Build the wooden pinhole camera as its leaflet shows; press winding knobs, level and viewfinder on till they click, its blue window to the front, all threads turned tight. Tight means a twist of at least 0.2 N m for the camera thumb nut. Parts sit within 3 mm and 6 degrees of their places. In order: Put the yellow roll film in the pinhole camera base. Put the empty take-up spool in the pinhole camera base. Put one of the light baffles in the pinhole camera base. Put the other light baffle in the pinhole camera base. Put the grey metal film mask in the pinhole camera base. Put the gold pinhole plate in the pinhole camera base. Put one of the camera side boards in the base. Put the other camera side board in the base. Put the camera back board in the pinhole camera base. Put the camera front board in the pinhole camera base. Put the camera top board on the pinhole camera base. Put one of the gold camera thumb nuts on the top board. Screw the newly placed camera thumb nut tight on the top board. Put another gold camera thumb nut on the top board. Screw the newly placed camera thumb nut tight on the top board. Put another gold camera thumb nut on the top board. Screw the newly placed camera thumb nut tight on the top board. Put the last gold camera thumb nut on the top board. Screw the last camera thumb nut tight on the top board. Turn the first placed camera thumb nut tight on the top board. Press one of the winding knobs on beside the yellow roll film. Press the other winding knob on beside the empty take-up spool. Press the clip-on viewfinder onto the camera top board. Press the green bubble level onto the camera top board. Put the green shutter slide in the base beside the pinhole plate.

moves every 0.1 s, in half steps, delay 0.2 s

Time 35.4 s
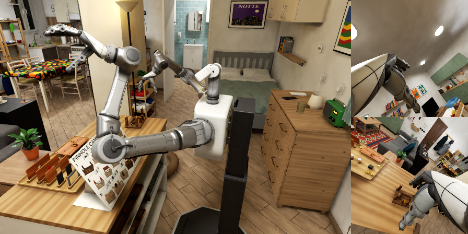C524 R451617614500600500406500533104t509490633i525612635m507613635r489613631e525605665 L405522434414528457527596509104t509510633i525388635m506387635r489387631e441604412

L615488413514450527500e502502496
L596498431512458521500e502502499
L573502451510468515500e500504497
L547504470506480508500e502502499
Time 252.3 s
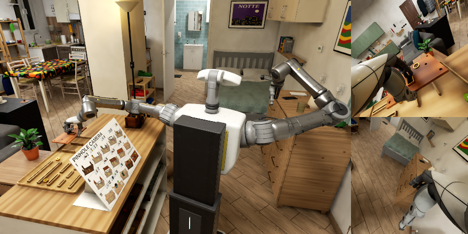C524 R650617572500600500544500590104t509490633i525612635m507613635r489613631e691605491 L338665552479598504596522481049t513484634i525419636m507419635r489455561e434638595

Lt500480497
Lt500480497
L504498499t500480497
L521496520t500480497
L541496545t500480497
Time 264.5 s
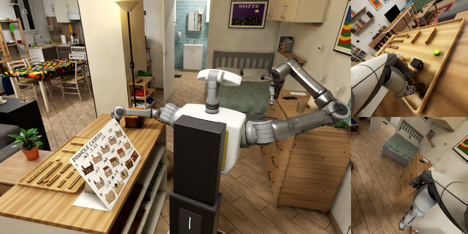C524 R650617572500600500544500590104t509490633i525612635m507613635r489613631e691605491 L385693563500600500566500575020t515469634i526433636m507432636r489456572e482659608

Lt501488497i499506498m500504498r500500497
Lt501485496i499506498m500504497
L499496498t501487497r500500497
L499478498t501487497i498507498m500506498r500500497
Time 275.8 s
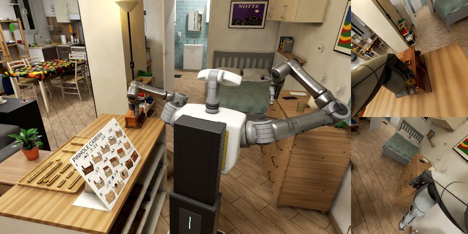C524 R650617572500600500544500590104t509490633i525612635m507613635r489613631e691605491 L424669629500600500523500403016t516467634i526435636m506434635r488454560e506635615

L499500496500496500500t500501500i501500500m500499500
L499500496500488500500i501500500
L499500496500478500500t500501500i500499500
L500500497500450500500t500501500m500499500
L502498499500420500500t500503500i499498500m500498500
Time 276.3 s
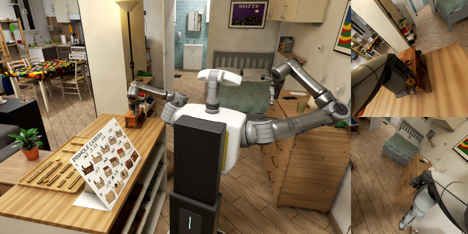C524 R650617571500600500544500590104t509490633i525612635m507613635r489613631e691604491 L424669629500600500527500404019t515468634i527434636m506432636r488454560e507635615

L503498498500400500500t499504500i499496500m500496500
L502498496498392501500t500503500
L500498500500392503500t500501500
L500498503498394504500t500499500m500499500r500501503
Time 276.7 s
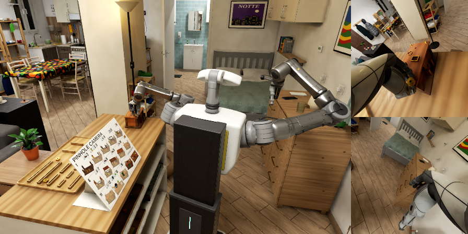C524 R650617572500600500544500590104t509490633i525612635m507613635r489613631e691604491 L424669628501600500569499428025t515471634i526430636m506430636r488454560e520637612

L500500503498394504500i500499500r500502504
L498500501500392503500i500499499r500501506
L498500501498392501500r501501506
L496498501498392501500r501501506
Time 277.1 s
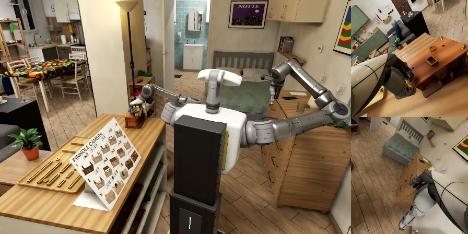C524 R650617571500600500544500590104t509490633i525612635m507613635r489613631e691604491 L425669629501600500600499495027t515471634i526428636m506428636r488455562e528642608

L496500501498392501500
L496498498500394500500r500501503
L498498497499426498500
L498498497499466498500r500500501
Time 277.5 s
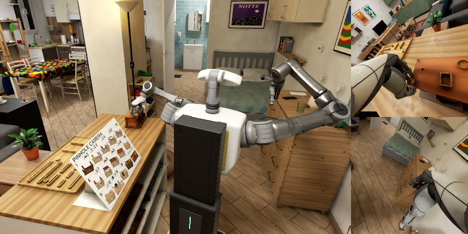C524 R650617572500600500544500590104t509490633i525612635m507613635r489613631e691604491 L425669629499600501576500565027t515471634i526427635m506428636r489456570e519644610

hold
hold
L500496497500504497500t500499500i500501500m500502499
L499496498500506497500t501496500i500504500m500505499
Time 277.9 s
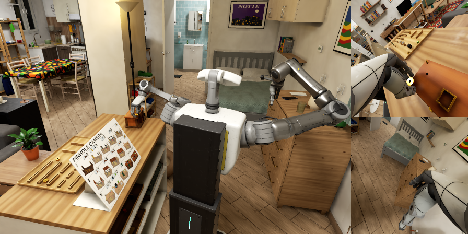C524 R650617572500600500544500590104t509490633i525612635m507613635r489613631e691604491 L424669629499600500550501586027t515471634i526427635m506428636r489457571e512642613

L499496498500508500500t501493500i500507500m500505500
L500498497500514500500t501496500i500505500m500504500
L502498496500526500500t500501500i500505500m500499500e525502494
L502498496500540500500t500497499i499501499m500502499
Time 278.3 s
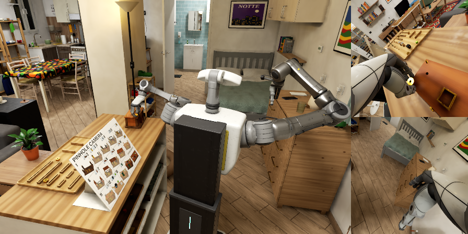C524 R650617572500600500544500590104t509490633i525612635m507613635r489613631e691604491 L424669629500600500553500585020t516467634i526431635m506431635r489457571e512642613

L500498497502566499500t501491498i499503499m500504499r500500498
L500498497502588499500t501486496i499505498m500506498r500500497
L502498496501600502500t501487496i499507498m500505498r500500497
L502498496501602502500t501488497i499508498m500505498r500500497
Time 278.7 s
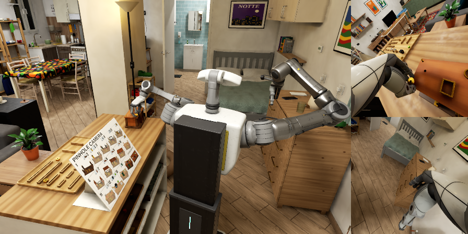C524 R650617572500600500544500590104t509490633i525612635m507613635r489613631e691605491 L424669629501600500575499566018t516467634i526432635m506433635r489457571e518643611

L499498496501602502500t501489497r500500497
L499498496501600502500t501489497r500500497
L499498496501600502500t501489497r500500497
L499498496503602500500t501489497r500499497
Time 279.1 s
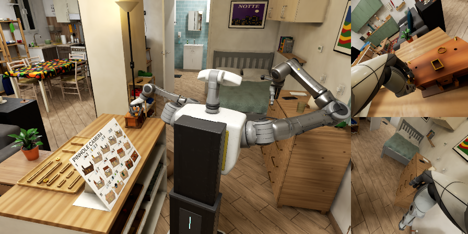C524 R650617571500600500544500590104t509490633i525612635m507613635r489613631e691605491 L425669629502600500600498501016t516465634i526432636m506433635r489456567e528642608

L499498496502602499500t500489497r500499497
L498498497502602499500t500489497
L498498497502602499500t500489497r500499498
L498496497502596499500t500489497
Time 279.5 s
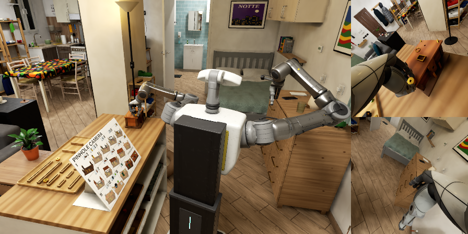C524 R650617571500600500544500590104t509490633i525612635m507613635r489613631e691605491 L424669628500600499576499436016t516465634i526432636m506433635r489456563e523635612

L498496497503562498500t500489497r499499499
L499498496503526498500t500489497r499499499
Lt500489496
L500496497t500491498i498507498m500504499
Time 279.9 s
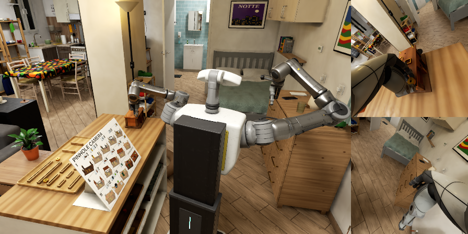C524 R649617572500600500544500590104t509490633i525612635m507613635r489613631e691605491 L424669628500600499525500403016t516465634i526432636m506433635r489455561e508632616

Lt500495499i499505499m500502499
L500498497499498498500t500498500i500502500m500501500
L502498496499494498500t500499500i501500500m500500499
L502498496500488500500t500500499i500499500m500499500
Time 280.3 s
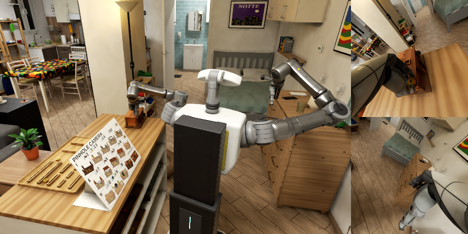C524 R650617572500600500544500590104t509490633i525612635m507613635r489613631e691605491 L424669628500600500523500403017t516466634i526432636m506433635r488454560e507631616

L503498498500476500500t500501500e531496495
L502500499500444500500i500499500m500499500
L502498499500412500500t499503500i500497499m500498499
L504498499498396501500t499503499m500497499
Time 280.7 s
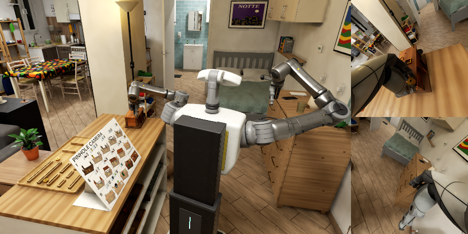C524 R650617572500600500544500590104t509490633i525612635m507613635r489613631e691605491 L424669628501600500532500405020t516467634i526430636m506431635r488454560e509631615

L504496499498392501500t500503500m500497500
L500498500500392503500m500499500
L498500501498394504500
L497500502497394502500r500502505
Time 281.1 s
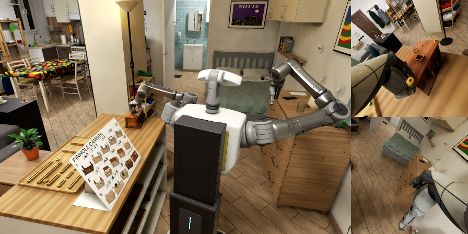C524 R650617572500600500544500590104t509490633i525612635m507613635r489613631e691605491 L425669628503600500584498446026t515470634i526427635m506428635r488454560e525634611

L498500504497394502500r501503507
L497500502497392502500i499500500m500500501r501502507
L497500500498392501500r500500505
L496498498498392501500r500500504
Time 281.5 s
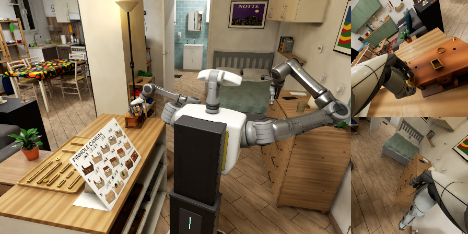C524 R650617571500600500544500590104t509490633i525612635m507613635r489613631e691605491 L425668629502600501599498517027t515471634i526427635m506428635r489456565e528640609

L496498498498398501500
L496498498497432500500
Lr500500501
hold
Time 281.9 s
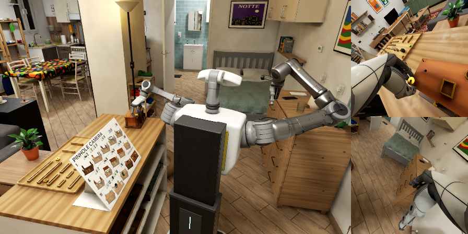C524 R650617572500600500544500590104t509490633i525612635m507613635r489613631e691605491 L425669629500600500561500579027t515471634i525427635m506428636r489457570e516641612

hold
L500498497502502499500t501496500i500503500m500504500e504494499
L499498498502504499500t501493500i500506500m500506500e509492499
L499498498500508500500t501495500i500509500m500506500
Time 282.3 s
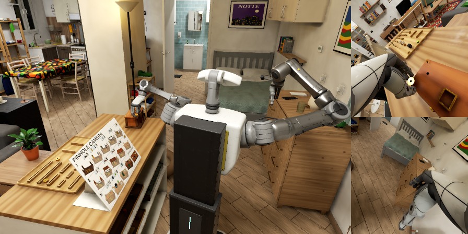C524 R650617571500600500544500590104t509490633i525612635m507613635r489613631e691605491 L425669629500600500551500586027t515471634i525427635m506428636r489457571e512640613

L500498497500514500500t501496500i500505500m500506500
L500498497501526502500t500497499i500501499m500502499
L502500499501542502500t501492498i499503499m500503498r500500498
L502500499500566500500t501487496i499506498m500504497r500500497
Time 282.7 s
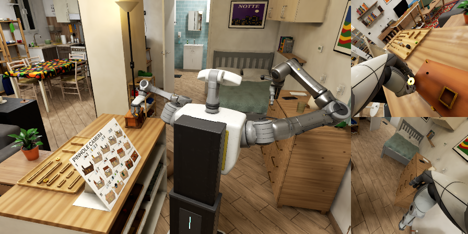C524 R650617571500600500544500590104t509490633i525612635m507613635r489613631e691604491 L424668629501600500556500583018t516467635i526432636m506434636r489457571e514640613

L500498497500588500500t501487496i499507498m500505497r500500497
L500498497501598502500t501488497m500506498r500500497e560498480
L500498497501602502500t501489497r500500497
L500498497501602502500t501489497r500500497
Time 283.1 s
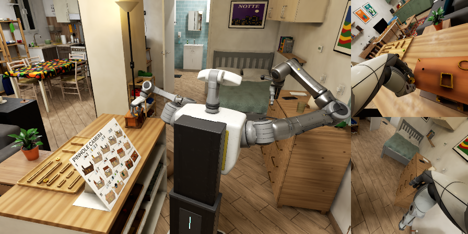C524 R650617572500600500544500590104t509490633i525612635m507613635r489613631e691604491 L425669629501600500585499552016t516465634i526431636m506434635r489457569e522642610

L499498496501602502500t501489497i499508498r500499497
L499498496503600500500t501489497r500499497
L499498496503600500500t501489497r500499497
L498498497503600500500t501489496r500499497
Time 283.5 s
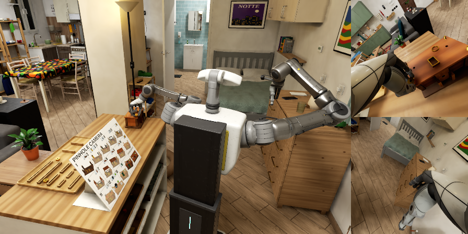C524 R650617571500600500544500590104t509490633i525612635m507613635r489613631e691604491 L425669628501600500599499483016t516464634i526431636m507434636r489456565e530637609

L499498498500602500500t500490496
L499498498502604499500t500490496i498508497r500499499
L498498497502596499500t501489497r500499499
L498496497503564498500t501489497
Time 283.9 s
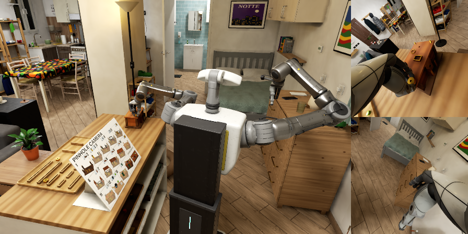C524 R650617571500600500544500590104t509490633i525612635m507613635r489613631e691604491 L424669628500600499564500423016t516465634i526431636m507434636r489455561e520629613

Lt501488497i499507498m500505498
Lt501488497m500504498
Lt501488497
Lt501488497
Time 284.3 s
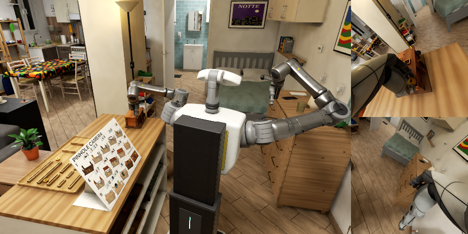C524 R650617572500600500544500590104t509490633i525612635m507613635r489613631e691605491 L424669628500600500523500403016t516465634i525432635m507435635r489454560e508627616

Lt501489497m500505498
Lt500494498i499504499m500503499
L500498497500498500500t500500499i500501500m499500500
L502498496500492500500t500501500i500499500m500499500
L503498498500484500500
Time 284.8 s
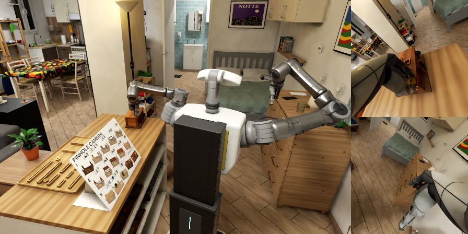C524 R650617572500600500544500590104t509490633i525612635m507613635r489613631e691604491 L424669628500600500524500403017t516465634i525431635m507434635r489454560e507627616

L503498498500460500500t500501500i500499500m500499500
L504498499499426498500t500501500i500499500m500499500
L504498499500402500500t499504500i500497500m500497500
L504498499498392501500t500503500m500497499
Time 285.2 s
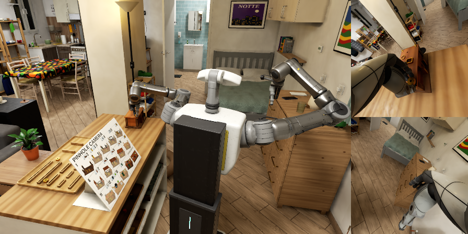C524 R649617572500600500544500590104t509490633i525612635m507613635r489613631e691604491 L424669628501600500543500410020t516467634i526430636m506431636r489454560e511628615

L502498499498392501500i500499500m500498499
L501498502498394504500i500501500
L498500501498396504500m500499500r500501503
L500500503497396502500r500501506
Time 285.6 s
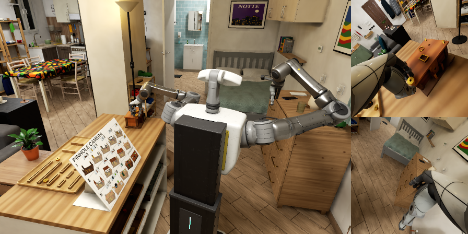C524 R650617572500600500544500590104t509490633i525612635m507613635r489613631e691604491 L425668628502600501593498463026t515470634i526427636m506428635r489454560e527631610

L498500501498394501500t500501500r500501506
L497500502498392501500r500501504
L496500501498392501500
L494498499497390500500r500501502
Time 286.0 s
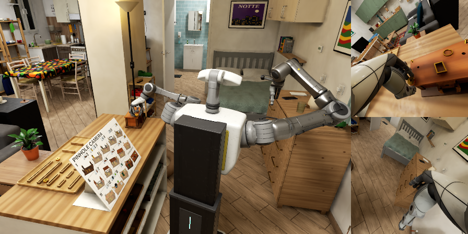C524 R650617572500600500544500590104t509490633i525612635m507613635r489613631e691604491 L426669629501600501594499535027t515471634i526428636m506427635r489455566e528639609

L496498498499414498500r500501503
L498498497499454498500r500501503
Lr500500502
hold
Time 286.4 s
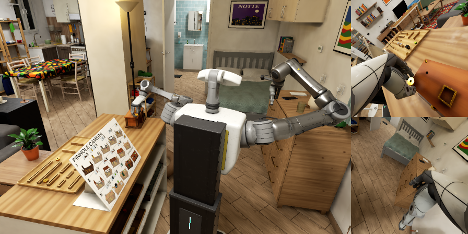C524 R650617572500600500544500590104t509490633i525612635m507613635r489613631e691604491 L425669629500600500553500585027t515471634i526428636m506427635r489457569e515639613

Lr500500501
Lt500498500i500504500m500503500
L499500498500504500500t501494500i500506500m500507500e506492501
L499500498500508500500t501491501i500506500m500509500e509496499
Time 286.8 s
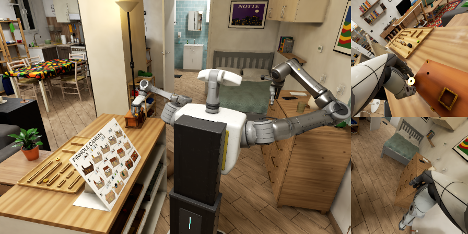C524 R650617571500600500544500590104t509490633i525612635m507613635r489613631e691604491 L425668629500600500551500586027t515471634i526428636m506427635r489457571e513639613

L500498497500512500500t500497500i500501499m500505500
L500498497500520500500t500500499i499503499m500500499
L500500497500532500500t500495498i499506499m500502499r500500499
L500498497502550499500t501489497i499508498m500504498r500500497
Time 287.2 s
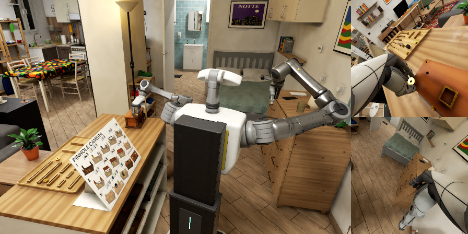C524 R650617572500600500544500590104t509490633i525612635m507613635r489613631e691604491 L425669629500600500556500583018t516467635i526431636m506434636r489457571e515638613

L500498497503572500500t501487497i499508498m500505498
L500498497501588502500t501488497r500500497e560502480
L502496496501592502500t501488496i498508497m500505498r500500497
L502498496501592502500t501488496r500500497
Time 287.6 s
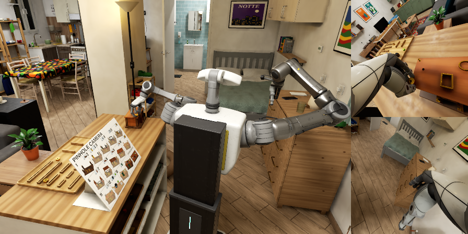C524 R650617572500600500544500590104t509490633i525612635m507613635r489613631e691604491 L425669629501600501584499554016t516466634i526433636m506435635r489457568e522640611

L499498496501592502500t501489496i498509497r500500497
L499496496501592502500t500489497r500499497
L499496496501592502500t500489497r500499497
L498496497501592502500t500489497
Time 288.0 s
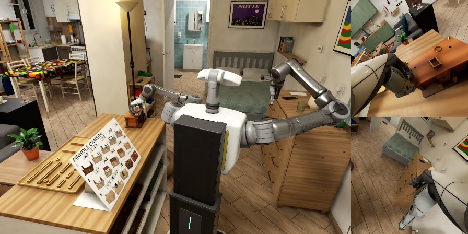C524 R650617572500600500544500590104t509490633i525612635m507613635r489613631e691604491 L425669628501600500600499492016t516465634i526432636m506434635r489457564e530636608

L498496497501592502500t500489497i499509498r500499498
L498496497502592499500t500489497
L498496497502594499500t500489497r500499499
L496498498502594499500t500489497r500498499
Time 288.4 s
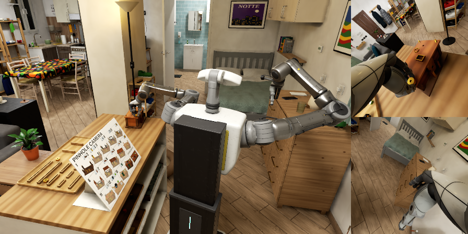C524 R650617572500600500544500590104t509490633i525612635m507613635r489613631e691604491 L425669628500600500575500434016t516465634i526432636m506434635r489455561e526628611

L496498498502594499500t500489496
L498496497503574498500t500488496
L497496495502540496500t500488497
Lt500488497
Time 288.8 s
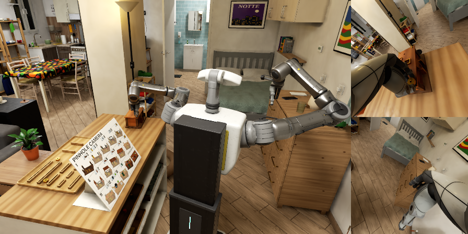C524 R650617571500600500544500590104t509490633i525612635m507613635r489613631e691604491 L425669628499600500519500402016t516466634i526433636m506435635r489453560e509625616

Lt500488497
Lt500490497i498507498m500504499
L500498497500498500500t500495499i499504499m500502499
Lt500501500i500501500m500501500
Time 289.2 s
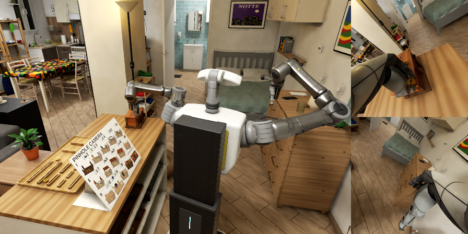C524 R650617572500600500544500590104t509490633i525612635m507613635r489613631e691604491 L424669628500600500509500400016t516465634i526433636m506435635r489453560e503624617

L502498496500492500500i501500500m500500499
L502498496500484500500i500499500m500499500e526494499
L504498495500460500500t500501500
L503498498500428500500i499499500m500499500
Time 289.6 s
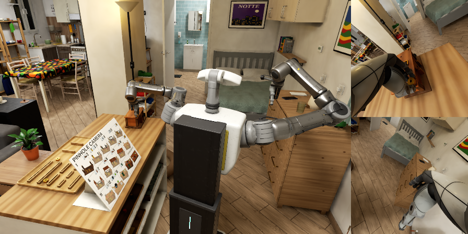C524 R650617572500600500544500590104t509490633i525612635m507613635r489613631e691604491 L424669628500600500513500401018t516467634i527431636m506433635r489453560e504624617

L504498499500404500500t499504500i499496499m500496499
L504498499498396501500t500503500
L503498498498396501500i500497500
L500498500500398503500m500499500
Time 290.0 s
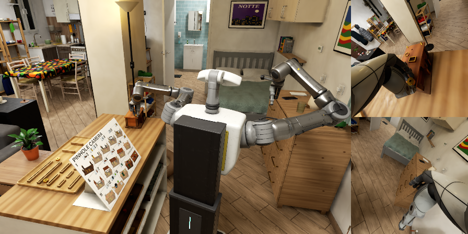C524 R650617572500600500544500590104t509490633i525612635m507613635r489613631e691605491 L425669628502600501561499421024t515469634i526428636m506429635r489453560e517625615

L498498501500400503500
L498500501497402502500r500502504
L500500503497402502500r500501505
L498500504497398502500t500501500i500501499r500501506
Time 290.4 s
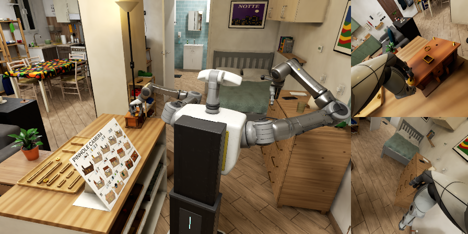C524 R650617571500600500544500590104t509490633i525612635m507613635r489613631e691605491 L425669628502600501598498480027t515470634i526426636m506428635r489453560e530630610

L497500502498394501500r500501506
L496500501498394501500m500500501r500501505
L496500498497394500500r500502504e428494523
L496500498499394498500r500501502
